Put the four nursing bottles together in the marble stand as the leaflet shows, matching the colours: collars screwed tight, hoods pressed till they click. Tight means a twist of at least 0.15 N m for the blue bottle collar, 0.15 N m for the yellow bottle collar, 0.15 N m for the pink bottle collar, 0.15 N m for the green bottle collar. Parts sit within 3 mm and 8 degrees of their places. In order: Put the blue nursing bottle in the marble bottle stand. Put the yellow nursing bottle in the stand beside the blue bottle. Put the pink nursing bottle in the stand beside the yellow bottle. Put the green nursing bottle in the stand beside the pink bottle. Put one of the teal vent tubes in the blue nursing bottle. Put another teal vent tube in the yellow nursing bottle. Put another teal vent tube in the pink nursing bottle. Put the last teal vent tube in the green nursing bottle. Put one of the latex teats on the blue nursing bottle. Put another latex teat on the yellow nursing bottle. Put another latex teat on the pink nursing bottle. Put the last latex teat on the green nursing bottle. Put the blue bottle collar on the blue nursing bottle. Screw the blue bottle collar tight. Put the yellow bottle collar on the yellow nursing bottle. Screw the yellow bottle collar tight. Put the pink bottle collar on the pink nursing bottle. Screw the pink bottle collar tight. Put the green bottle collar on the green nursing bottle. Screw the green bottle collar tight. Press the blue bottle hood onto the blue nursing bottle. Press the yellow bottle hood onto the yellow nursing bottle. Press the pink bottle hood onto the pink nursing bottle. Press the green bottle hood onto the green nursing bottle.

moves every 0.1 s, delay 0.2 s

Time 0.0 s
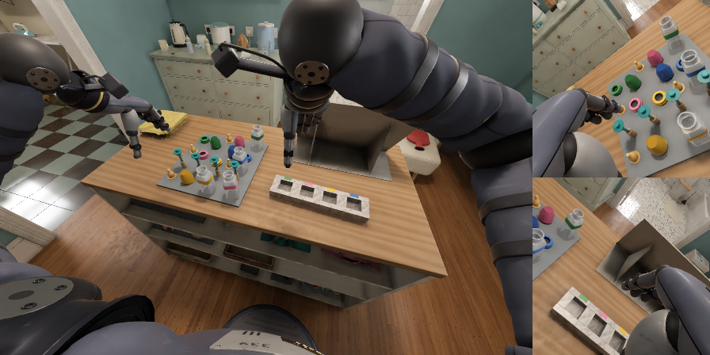C548 R517558327500600500520500598096t515488623i521606624m504606625r487607622l472604602e587538301 L429569346500600500480500402096t515512623i521394624m504394625r487393622l472396602e374566279

hold
R500498500 L500498500
R500494500e500494500 L500493500e500494500
R500487500e500487500 L500487500e500487499
R500481499e500481500 L500481500e500480499
R500477499e500478500 L501477499e500478501
R500473500e499476499 L501472499e502478504
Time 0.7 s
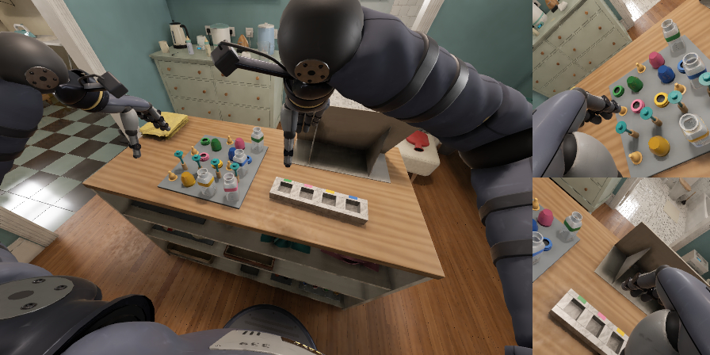C548 R517558327500600500520500598096t515488623i521606624m504606625r487607622l472604602e587539300 L429569346500600500480500402096t515512623i521394624m504394625r487393622l472396602e374567279

R501476500e500478500 L500476500e501480503
R500478500e500479500 L500479501e501480501
R500479500e500479500 L500479500e500479500
R500479500e500479500 L500479499e500479500
R500481499e501480500 L500481499e500479499
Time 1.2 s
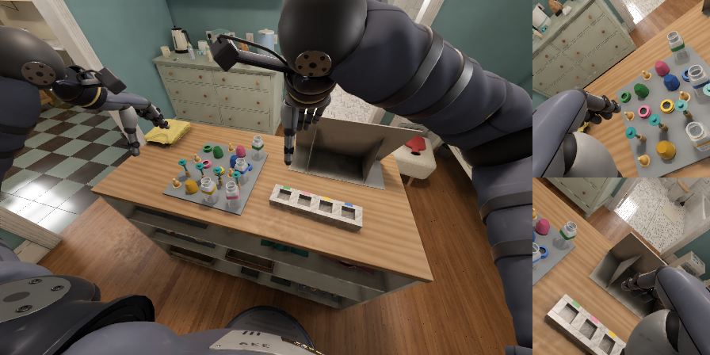C548 R516556327500600500520500598096t515488623i521606624m504606625r487607622l472604602e587538300 L429567346500600500480500402096t515512623i521394624m504394625r487393622l472396602e375567280

R500479499e500479500 L501479500e500478500
R500478500e500479500 L501478500e500478501
R501481500e500480500 L500480500e500480500
R500480500e500479500 L500479500e500480500
R500479500e500479500 L500479500e500479500
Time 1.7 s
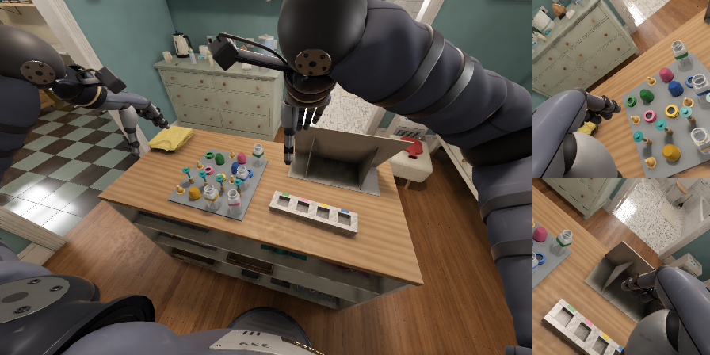C548 R516556327500600500520500598096t515488623i521606624m504606625r487607622l472604602e587538300 L429567346500600500480500402096t515512623i521394624m504394625r487393622l472396602e375566280

R500479500e500480500 L500480500e500480500
R500481500e500481500 L500481500e500480499
R500483500e501482500 L500483500e499480497
R500488499e501485500 L500487500e498482495
R501494499 Le499490497
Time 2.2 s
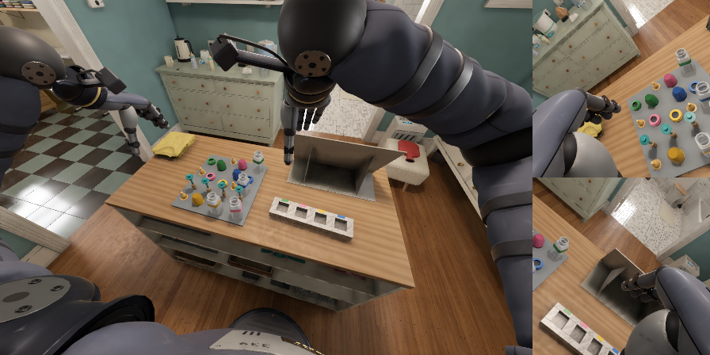C548 R516556328500600500520500598096t515488623i521606624m504606625r487607622l472604602e587538301 L429568346500600500480500402096t515512623i521394624m504394625r487393622l472396602e375567280

R501498500
hold
L500499500
hold
hold
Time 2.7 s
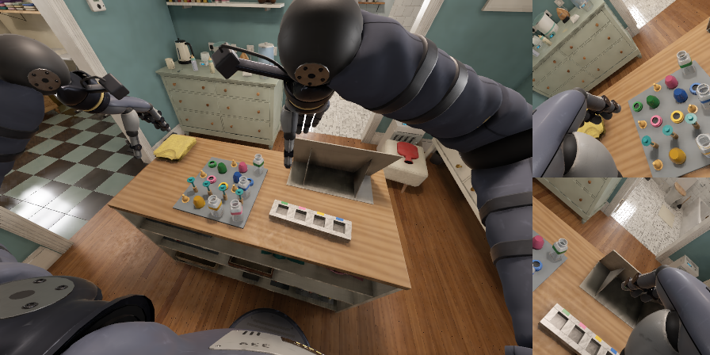C548 R517558327500600500520500598096t515488623i521606624m504606625r487607622l472604602e587538301 L429569346500600500480500402096t515512623i521394624m504394625r487393622l472396602e374566278

B502500493
B507500479
L502500501 B514500460
B519499446
L505501505 B521499438
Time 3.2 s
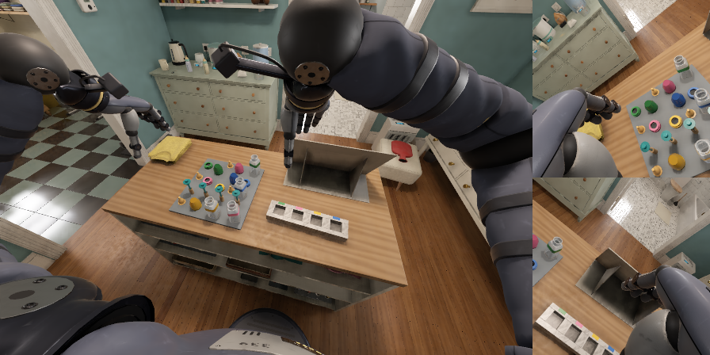C547 R517558328500600500520500598096t515488623i521606624m504606625r487607622l472604602e587538302 L429569346500600500480500402096t515512623i521394624m504394625r487393622l472396602e374566277

R505501502 B521499439
B519499446
R499498496 B514499458
B508500477
L497499497
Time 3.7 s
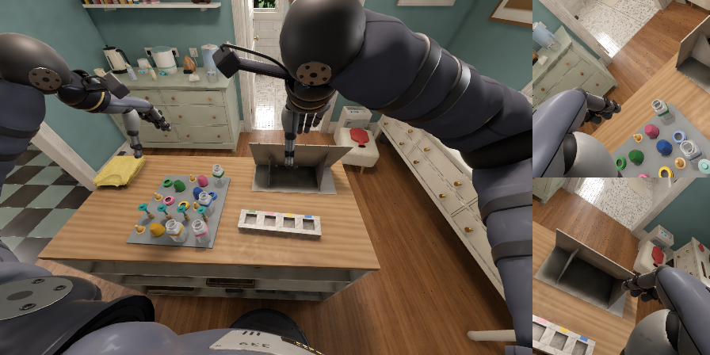C548 R517558327500600500520500598096t515488623i521606624m504606625r487607622l472604602e585538300 L429569346500600499480499402096t515512623i521394624m504394625r487393622l472396602e373566275

R496499498 L496499497
hold
hold
L502500501
hold
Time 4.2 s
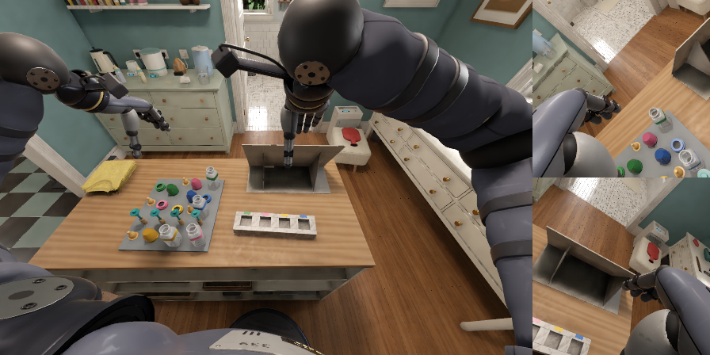C548 R517558327500600500520500598096t515488623i521606624m504606625r487607622l472604602e588538301 L429569346500600500480500402096t515512623i521394624m504394625r487393622l472396602e375566279

hold
hold
hold
R505504509498504502500e506497497
R511509520497509505500e512494494
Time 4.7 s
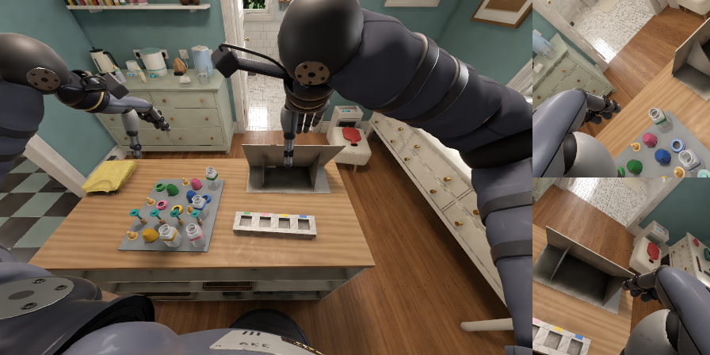C548 R517558327500600500520500598096t515488623i521606624m504606625r487607622l472604602e587538301 L429569346500600500480500402096t515512623i521394624m504394625r487393622l472396602e374566279

R516512528495512507500e514494493
R517514532494514508500e515493492
R517515534494516509500e511492493
R517515534494516509500e509493494
R517514534494516509500e505501498
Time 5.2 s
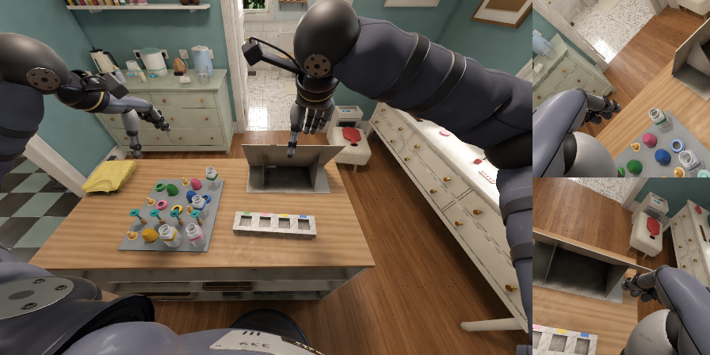C548 R522564340489599492538511592096t515488623i521606624m504606625r487607622l472604602e592535298 L429569346500600500480500402096t515512623i521394624m504394625r487393622l472396602e374566279

R518515534495516509500e501510502
R518516534494516509500e498513504
R518516534494516509500
R517515534494516509500
R517515533495516509500
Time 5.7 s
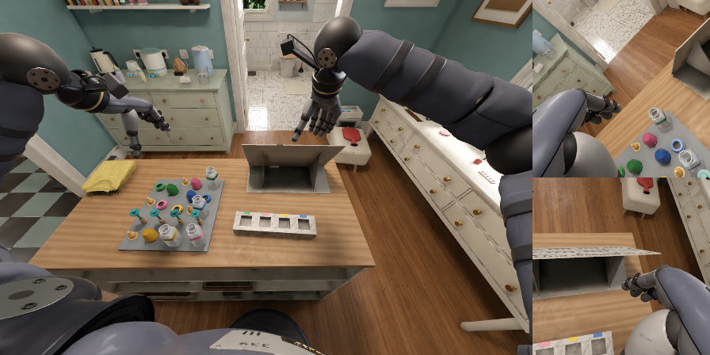C548 R531572358469594487560530574096t515488623i521606624m504606625r487607622l472604602e594537297 L429569346500600500480500402096t515512623i521394624m504394625r487393622l472396602e374566279

R517516533495516509500
R517516533494516509500
R516516533494516509500
R516515532495516508500
R513512526496513506500
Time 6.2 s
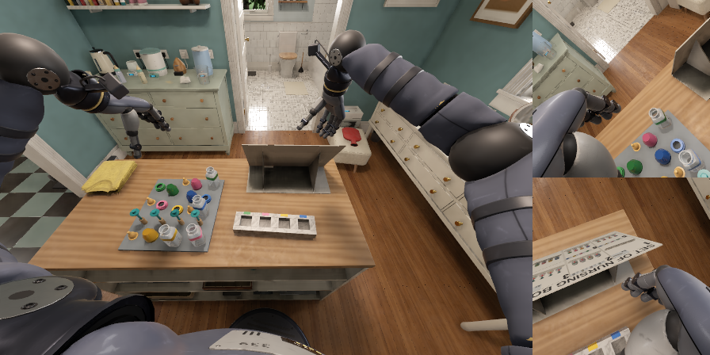C548 R540580377449585488572549550096t515488623i521606624m504606625r487607622l472604602e588544301 L429569346500600500480500402096t515512623i521394624m504394625r487393622l472396602e374566279

R510509519497510505500
R505504510
R502501503
hold
R500500500500501500500
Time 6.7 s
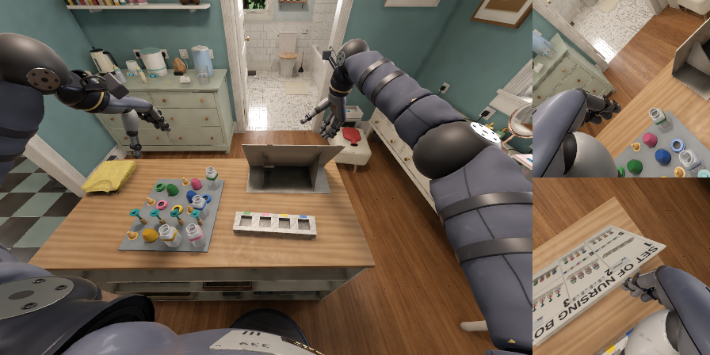C548 R545585387440580493574559533096t515488623i521606624m504606625r487607622l472604602e576546305 L429569346500600500480500402096t515512623i521394624m504394625r487393622l472396602e374566278

hold
hold
hold
Lr500502500
Li501500500m501500500r500520501l501508504
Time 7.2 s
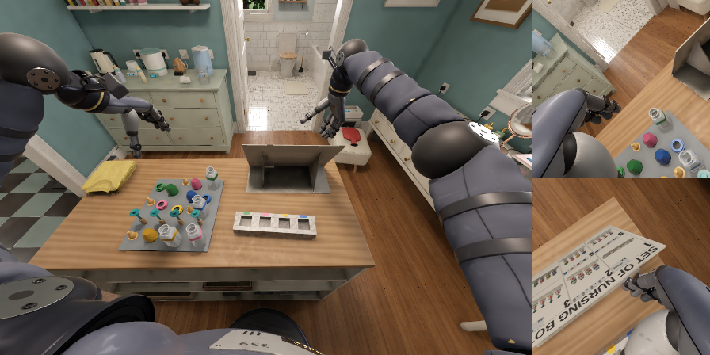C548 R544585387440580493574559533096t515488623i521606624m504606625r487607622l472604602e576546305 L429569346500600500480500402096t515512623i521394624m504394625r487393622l472396602e374566279

Li502500500r501552487l503537506
Lm502500500r502563458l507561486
Li502500500r502544447l507556457
Lr502516459l505528452
Lr501502485l501504470
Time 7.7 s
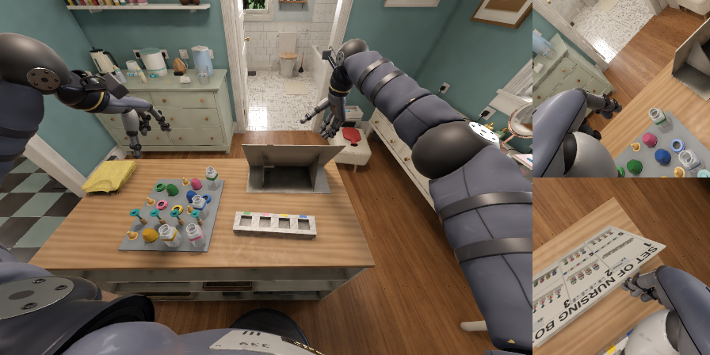C548 R544585387440580493574559533096t515488623i521606624m504606625r487607622l472604602e576546305 L429569346500600500480500402096t515512623i523395624m505394625r489454597l475447601e374566279

Lr500500498l500499493
R502499498 L500500500t500496501i500507501m500504500r500500497l500500498
R511498494500500498500 L501503502500501500500t500488501i500515501m500512500l500500498
R523497489500500495500 L502509505500503500500t500489501i500514501m500512500
R535497485500501493500e535496488 L504523507500505500500t500487500i500511500m500512500
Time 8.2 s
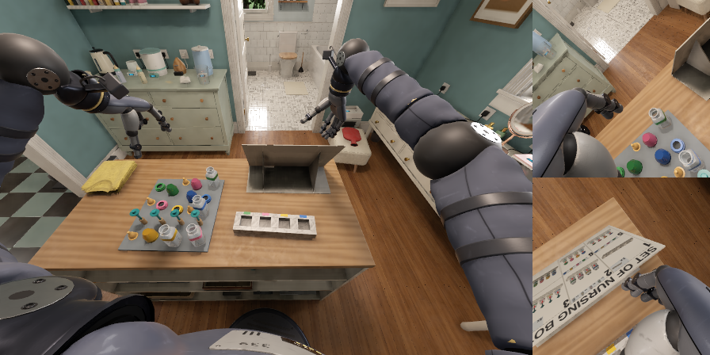C548 R546584386441580493575558533096t515488623i521606624m504606625r487607622l472604602e579546304 L429570347500600500479500402093t515508624i524402626m506398625r490460567l479461561e374566279

R541496481500502493500 L504537508500507500500t500488500i500511500m500512500
R544495479500502492500 L504547507500508500500t500487500i500511500m500512500
R543494479500501491500 L503550507501508500500t500488500i500510500m500512500
R543494480500501491500 L502551507501509500500t500495500i500505500m500505500
R543495480500501491500 L502552507500509500500t500497500m500505500
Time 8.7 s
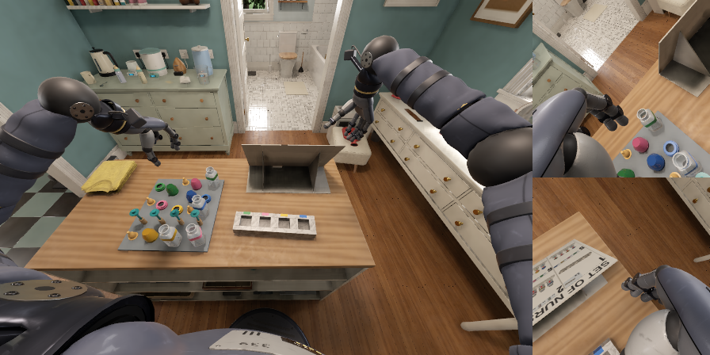C548 R565583378451587496582547531096t515488623i521606624m504606625r487607622l472604602e594544299 L431587350500600499469499405058t515490624i524419626m506416625r490460566l479461559e374572275

R544496480500501492500e529495480 L503552507500508500500t500501500i500501500m500501500
R544496480500501492500e527493479 L504551507500508500500t500494499i500504499m500504499r500500499l500500499
R544495479500501492500 L503551506501509501500t500498500i500501500m500501500l501500500
R543495479500502491500 L502551505501509500500t500493500i500503500m500504500
R543495480500502491500 L501551504500508500500t500501500i500498500m500500501l500500501
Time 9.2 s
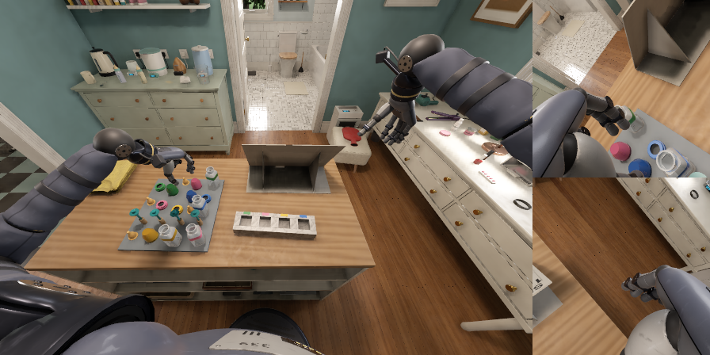C548 R589580367466594497590533529096t515488623i521606624m504606625r487607622l472604602e611542288 L432614354500600499454500411046t515484624i524424625m506422625r490460566l479461559e377585270

R543495480500501491500 L501548503500508500500t500501500
R543496480500501491500 L501538502501506500500
R544496479500502491500e519496475 L501527500501504500500
R544495479500502492500 L501514500
R543495479500501492500 L500504500500501500500
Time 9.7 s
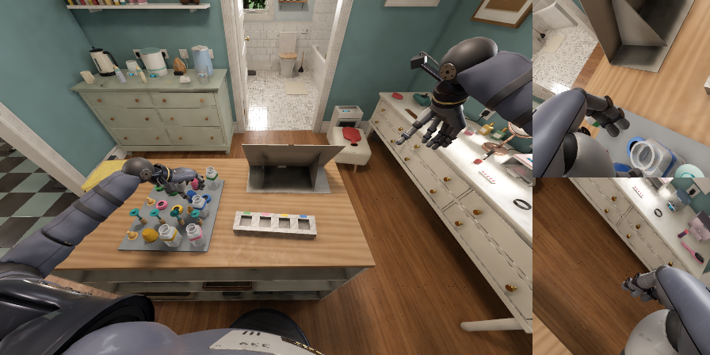C548 R613578356482598498595518527096t515488623i521606624m504606625r487607622l472604602e623542276 L433639356500600500442500419045t515483624i524423625m506423626r490460566l478461560e381595267

R543496480500501491500 Lr500500501
R541496481501502491500
R534496484501501493500
R525497488500501495500
R513499494
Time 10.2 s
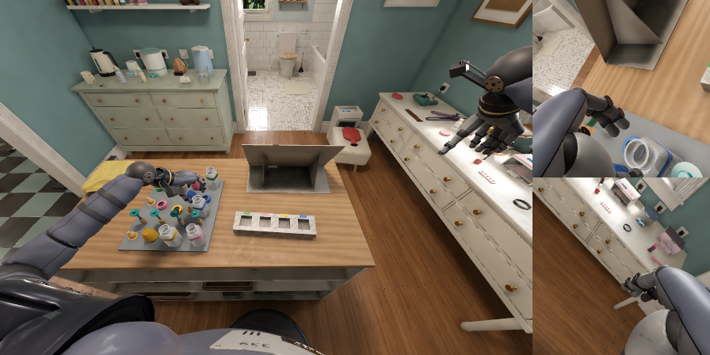C548 R637576346497600500597503524096t515488623i521606624m504606625r487607622l472604602e631542263 L433641356500600500441500420046t515483624i524423625m506423626r490460566l478461560e382597267

R504500498
hold
hold
L500506499
L501513498
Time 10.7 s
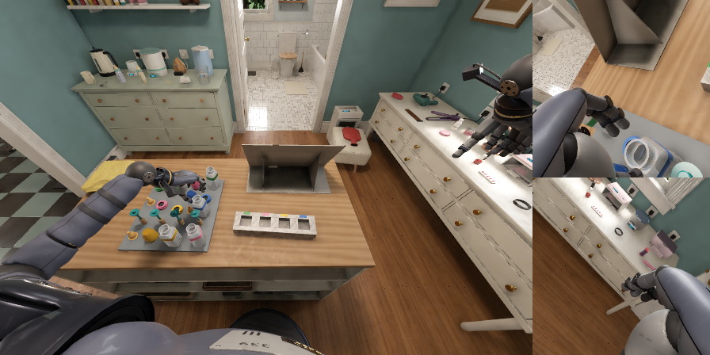C548 R642575343500600500597500523096t515488623i521606624m504606625r487607622l472604602e634542259 L433641356500600500441500420046t515483624i524423625m506423626r490460566l478461560e382597267

L501515499
L500512500
L499507500
hold
hold
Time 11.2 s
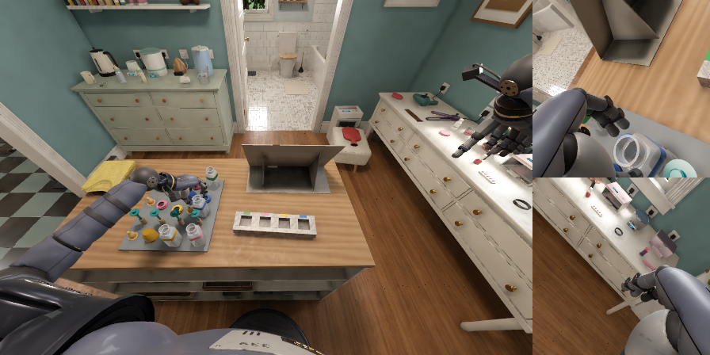C548 R642575343500600500597500523096t515488623i521606624m504606625r487607622l472604602e633542259 L433647356500600500441500420046t515483624i524423625m506423626r490460566l478461560e383599266

hold
Lt500495500i500504500m500506499
hold
Li500504500
Lt500496500i500504500m500505500
Li500504500
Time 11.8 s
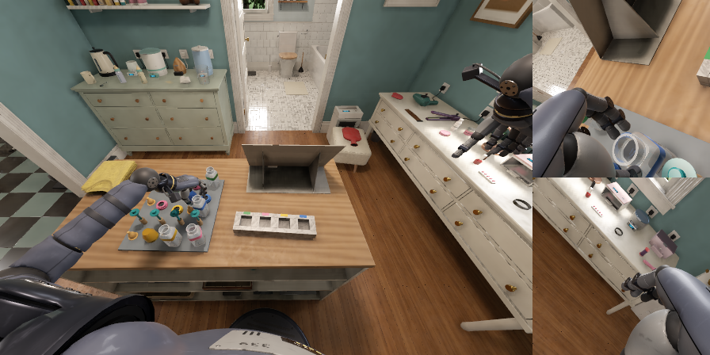C548 R642575343500600500597500524096t515488623i521606624m504606625r487607622l472604602e633542259 L433647356500600500441500420038t515480624i524426625m506428625r490460566l478461560e383599266

Lt500497500i500504500m500504500
Lt500496500i500504500m500505500
Lt500501500i500504500m501500500
Li500504500
Lt500494499i500501500m500503499r500500499
Lt501483497i499504499m499507498r500500497l501500497
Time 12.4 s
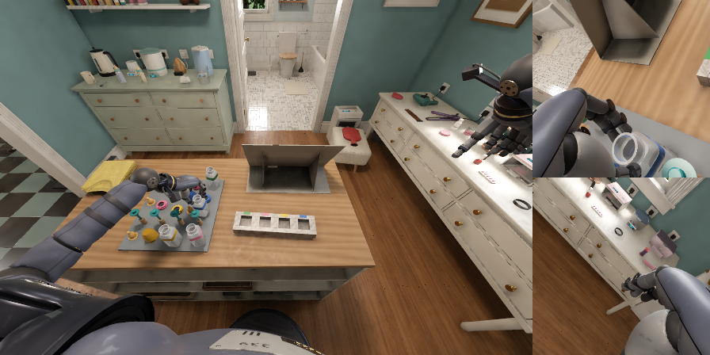C548 R642575343500600500597500524096t515488623i521606624m504606625r487607622l472604602e633542259 L433647356500600500441500420031t515478625i524432625m506433626r490460566l478461560e383599266

Lm499507498
Lt501487497r500500497
Lt501485496i499507498m500508497r500500497l501500497
Lt501484496i499508498m500509497r500500497
Lr500500497
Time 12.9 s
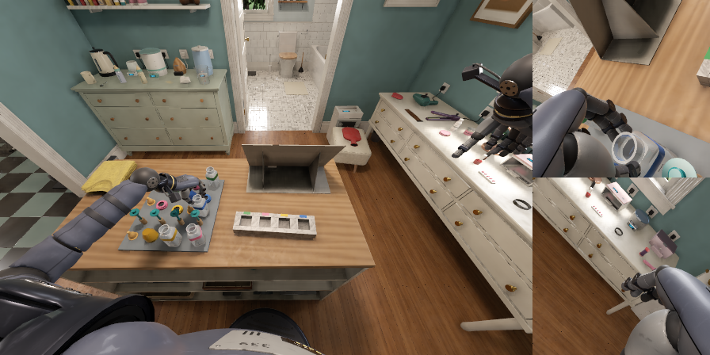C548 R642575343500600500597500524096t515488623i521606624m504606625r487607622l472604602e633542259 L433647356500600500441500420028t515475624i524432625m506433625r490460563l479461557e383599266

Lr500500497l500500498
L501494500l500500498
L503485500
L512479499500499500500r500499498l500499498
L529479497e508507510
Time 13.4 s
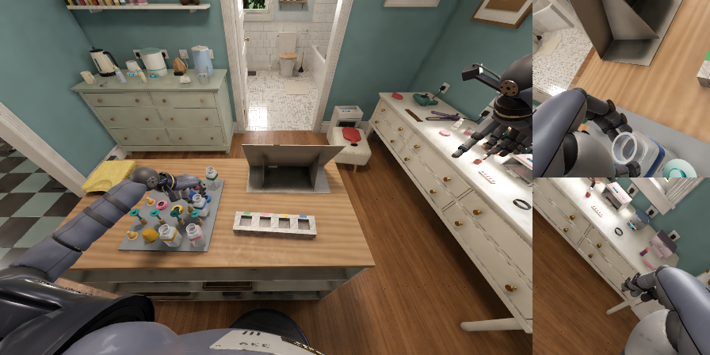C548 R642575343500600500597500524096t515488623i521606624m504606625r487607622l472604602e634542259 L433645356500600500441500420028t515475624i524432625m506433625r491460559l479461553e383599266

L543483496500499500500
L552487495500498500500r499499499l500499499
L555491494500498500500t501483496i499508498
L556493493500498500500t501480494i499509497m500510496r499499499l500499499
L556494492t501479494i499510497m500511496r500498499
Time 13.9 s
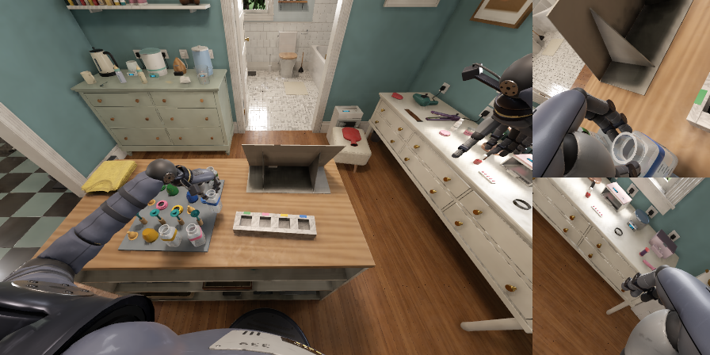C548 R642575343500600500597500523096t515488623i521606624m504606625r487607622l472604602e633542259 L453636354500600500443500418028t515475624i524432625m506433625r490459557l479459552e388603272

L556494492500499500500t501477493i498511497m500512496
L555495492500498500500t501481494i498509497m500510496
L555496491t501483496i498508498m500509497
L556497491500499500500t502485496i499507498
L556497491500498499500t502484496
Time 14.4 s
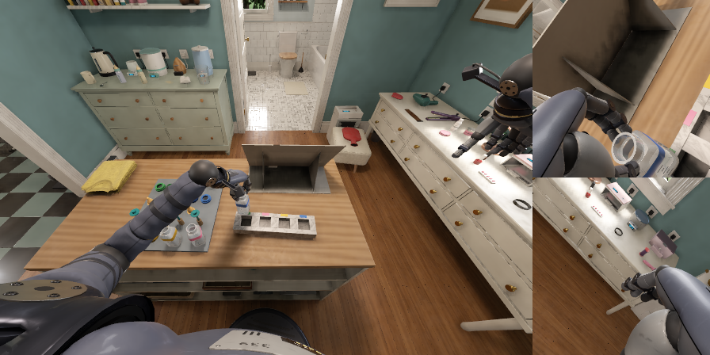C548 R642575343500600500597500523096t515488623i521606624m504606625r487607622l472604602e633542259 L486633349500600500445500416027t514475624i523433625m506433625r490457556l478458551e412615286

L555497490
L555498489500498500500
L555499489
L556499489501499500500
L555502489501498500500e541495512
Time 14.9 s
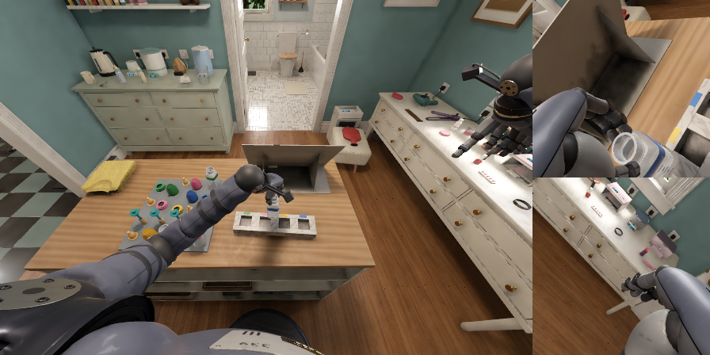C548 R642575343500600500597500523096t515488623i521606624m504606625r487607622l472604602e633542259 L513632345500600499448499415028t515475624i524433625m506433625r490457556l478458551e433620292

L553505488t501483495i499508498e538493511
L543509490500499499500t502480495i499509498m500510496e533497503
L531512492500499499500t502478494i498510498m500511496e524501496
L517511496t502477493i498511497m500512495
L506506498
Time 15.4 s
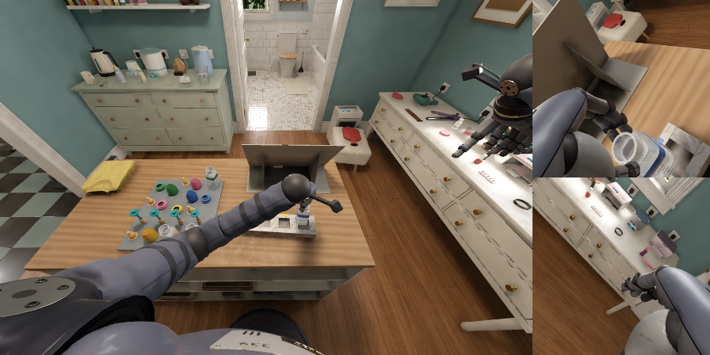C548 R642576343500600499597500523096t515488623i521606624m504606625r487607622l472604602e633542259 L539635339500600500450500413027t515475624i524433625m506433625r490457556l478458551e455619297

hold
hold
L499500500
hold
L500500499500499500500
